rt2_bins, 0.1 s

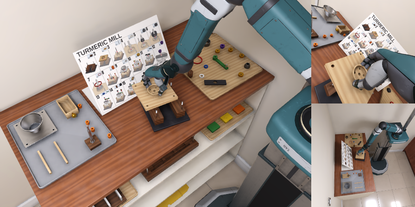R 165 -547 170, 0 0 -100, 16 -99 0, 49, tips 16 16 124, 21 80 125, 4 80 125. Base. Camera 625 48 1029, -38 -49 -78, -78 63 -1

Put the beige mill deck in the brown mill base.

0 121 130 125 128 129 125 163 128 128 128 128 128 128 128 128 128 128 128 128
